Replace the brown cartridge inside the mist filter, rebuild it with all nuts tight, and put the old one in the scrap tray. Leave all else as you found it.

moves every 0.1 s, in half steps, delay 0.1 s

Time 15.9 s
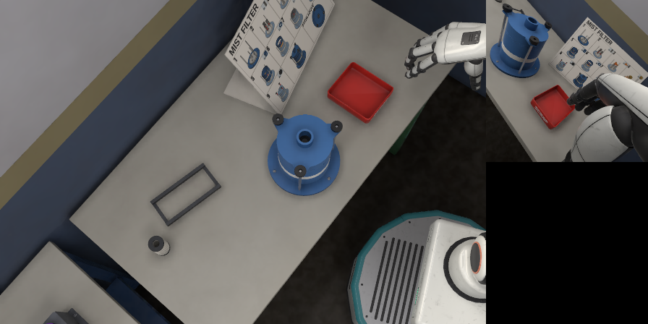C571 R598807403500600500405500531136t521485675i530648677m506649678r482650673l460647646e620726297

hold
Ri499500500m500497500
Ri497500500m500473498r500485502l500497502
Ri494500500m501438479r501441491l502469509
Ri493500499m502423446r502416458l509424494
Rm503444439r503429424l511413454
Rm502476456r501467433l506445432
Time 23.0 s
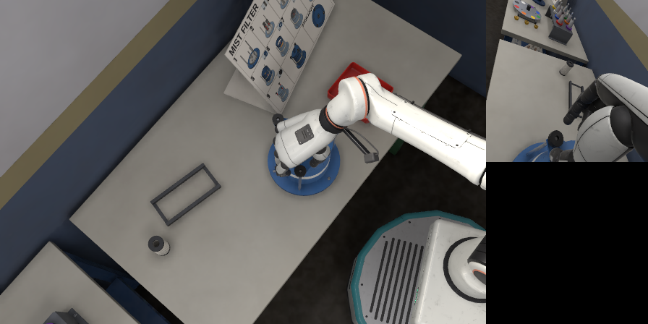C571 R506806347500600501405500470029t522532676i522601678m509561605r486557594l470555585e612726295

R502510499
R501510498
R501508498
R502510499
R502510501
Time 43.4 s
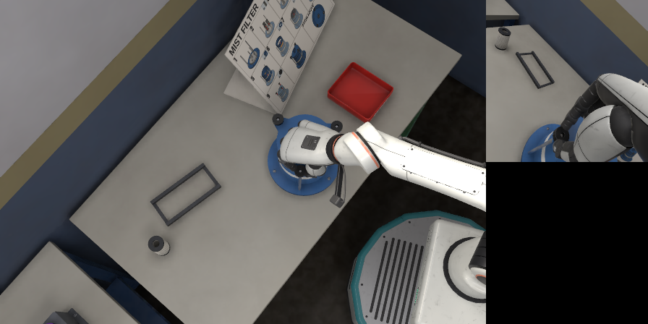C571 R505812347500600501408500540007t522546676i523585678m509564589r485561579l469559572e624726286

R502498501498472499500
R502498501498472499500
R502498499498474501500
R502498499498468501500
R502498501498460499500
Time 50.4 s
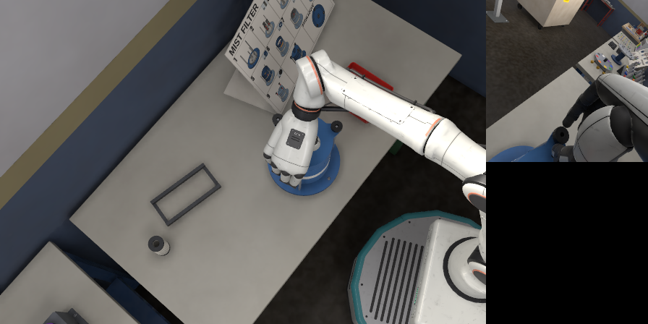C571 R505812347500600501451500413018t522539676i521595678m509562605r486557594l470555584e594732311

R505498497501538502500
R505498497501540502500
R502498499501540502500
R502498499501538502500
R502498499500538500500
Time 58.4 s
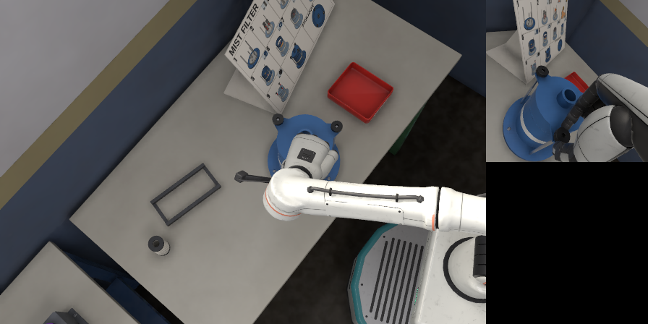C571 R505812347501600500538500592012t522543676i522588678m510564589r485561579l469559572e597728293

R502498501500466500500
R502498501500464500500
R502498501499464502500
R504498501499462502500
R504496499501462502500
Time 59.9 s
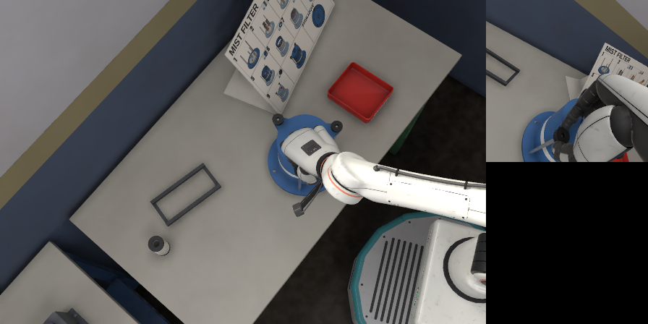C571 R505812347501600501440500580012t522543676i522588678m510564589r485561579l469559572e623726287

R502496501499470502500
R502496501499474502500
R504496501499478502500
R502496501500478500500
R502496501500478500500
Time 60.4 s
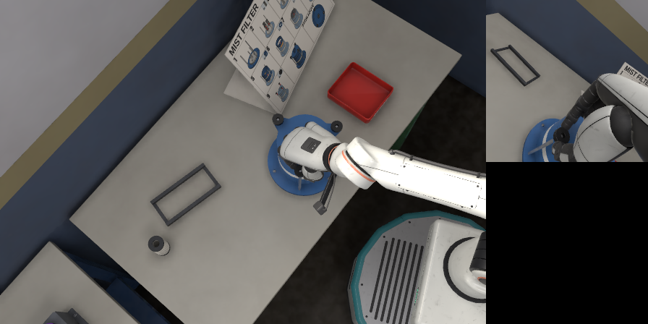C571 R505812347501600501421500562012t522543676i522588678m510564589r485561579l469559572e625726286

R502496501499476502500
R504496501498476501500
R502496501498476499500t498509498
R502498501500472500500
R502498501499468502500
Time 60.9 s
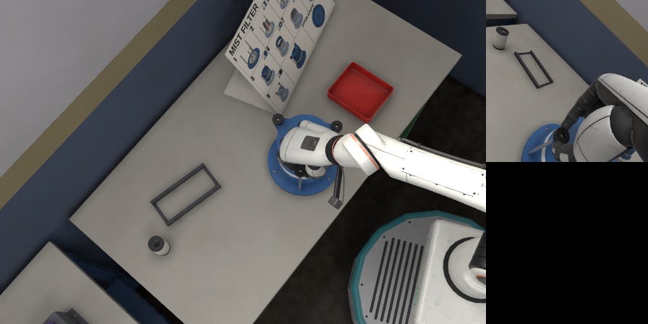C571 R505812347501600502409500541012t522543676i522588678m510564589r485561579l469559572e624726286

R502496501498468501500
R502498501498466499500
R502498501498466499500
R502498501498464499500
R502498501498460499500
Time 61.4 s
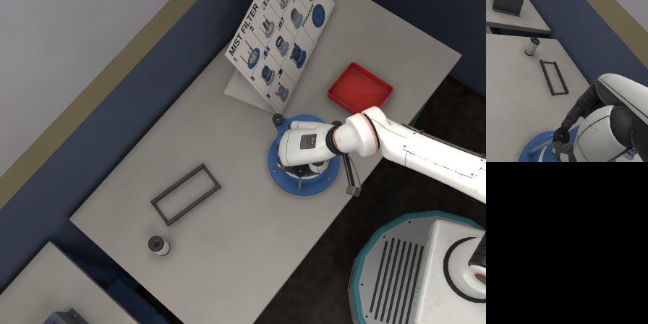C571 R505812347500600502401500511012t522543676i522588678m510564589r485561579l469559572e619726288

R501498502498458501500
R500498500498458501500
R500498500498458499500
R500498500498468499500
R500498500496486499500
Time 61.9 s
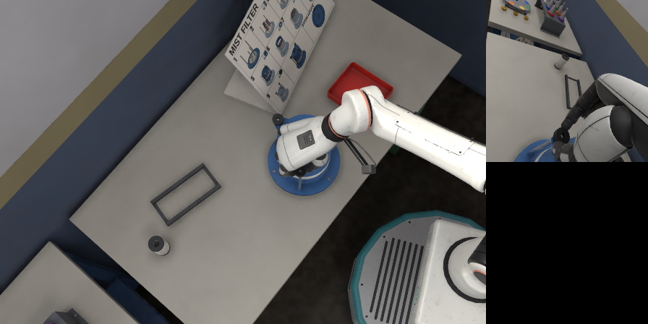C571 R505812347499600502404500472012t522543676i522588678m510564589r485561579l469559572e612726295

R500498500498496499500
hold
hold
R502498501
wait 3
R502496501
hold
R502498501
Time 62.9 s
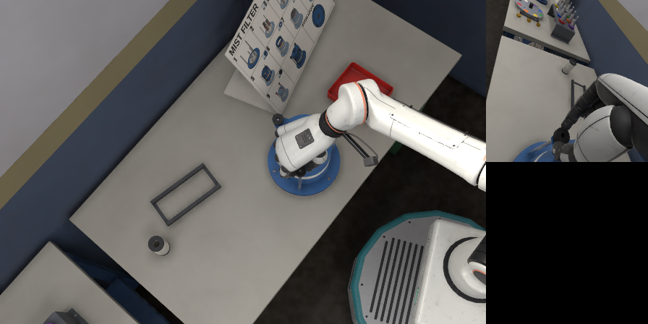C571 R505812347499600501405500469012t522543676i522587678m510564589r485561579l469559572e611726295

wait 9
Rt501509498
hold
hold
R500500500
hold
hold
hold
Rt500507498i501493498
Rt500502500i500498500
Rt500499500i500501500
Rt500499500i500501500
Rt500498500i500502500
Rt500498500i500502500
Rt500496500i499504500
Rt500498500i499504500m500499502r500499502l500499502
Rt499500500m500501505r501496505
Rm499500507r500497508l501497507
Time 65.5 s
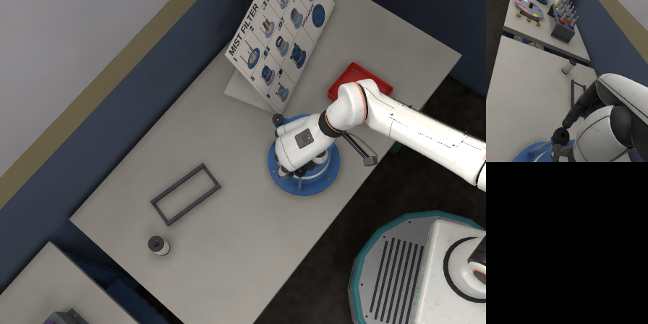C571 R505812347499600501405500469020t522538677i521594678m510563591r486559582l469559574e611726295

Rm500496508r500499505l501498504
Rm499498509r500500504l501498508
Rm500500507r500500503
Rm499502505l500499506
Rm500500503r500500503
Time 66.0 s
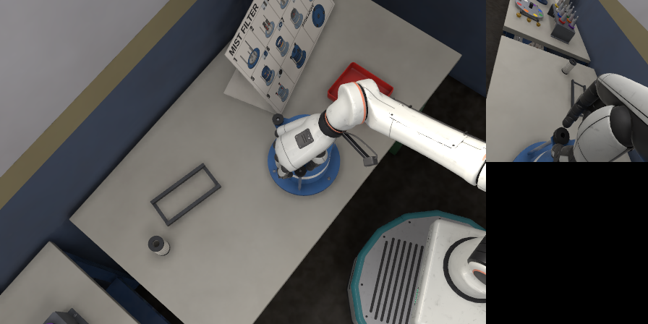C571 R505812347499600501405500469018t521539677i521595679m509562603r486557590l470556583e611726295

Rm500500503r500500503
Rm500500502r500500503
Rr500500503l501500500
hold
Rr500500501
Rt500503500i500494499
Rt500505500i501493500
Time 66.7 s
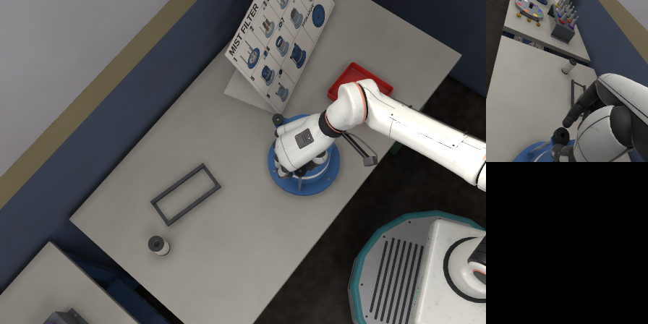C571 R505812347499600501405500469018t521539677i521595679m509561605r486557594l470555585e611726295

hold
Rt500499500i501495500
Rt500501499i500497499
Rt500505499i500494498m500500498r500500498l500500499
Rt501510498i501491497m500499495r500500496l500500496
Rt501511498i502490497r500500496l501500496
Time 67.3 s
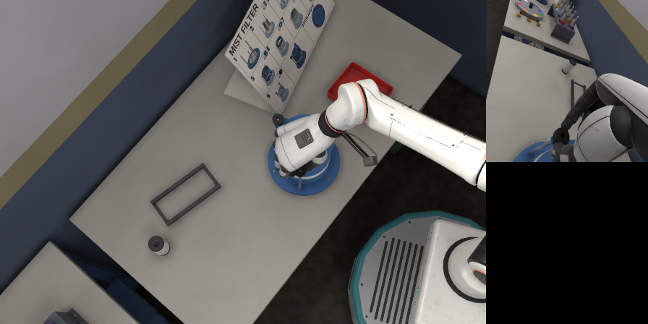C571 R505812347499600501405500469012t521542677i522587678m509562604r486557592l470555583e611726295

Rm500500495r500500496l501501496
Ri501490497m500500495r500500496l501501496
Rr500501496
R502498499m500500496r500501496l500501497
Rm500500496r500501496l500501497
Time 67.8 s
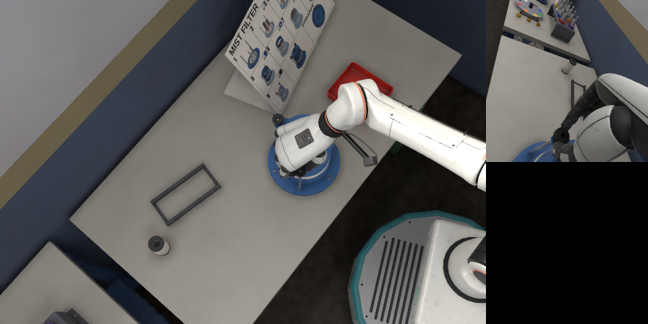C571 R505812347499600501405500469011t521542677i522587678m509561597r486558586l470557577e611726295

hold
Rm500500496r500501496l500501497
hold
Rm500501497l500501498
Rm500502498r499502498l500501498
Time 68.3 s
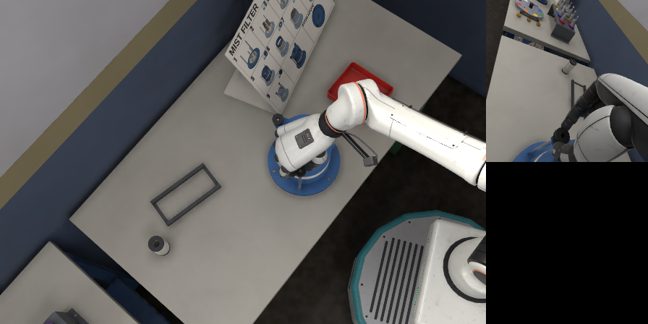C571 R505812347499600501405500469011t521542677i522587678m509563590r486559581l469559573e611726295

hold
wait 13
R502498501500498500500
R502498501500486500500
R502498501500474500500
R502498501500470500500
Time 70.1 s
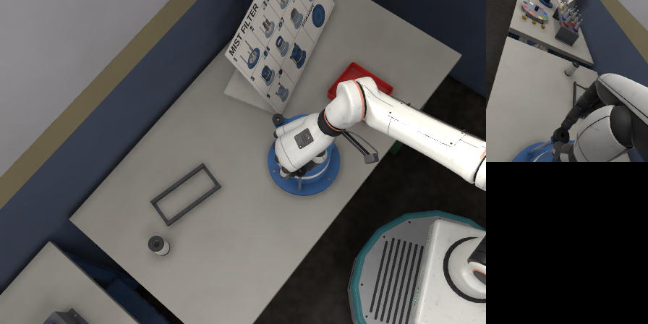C571 R505812347499600502409500459012t522542677i522587678m509564590r485560580l469559572e609727297

R502498501500470500500
R502500501501470498500
R502498501501470498500
R502498501498470499500
R502500501498470499500
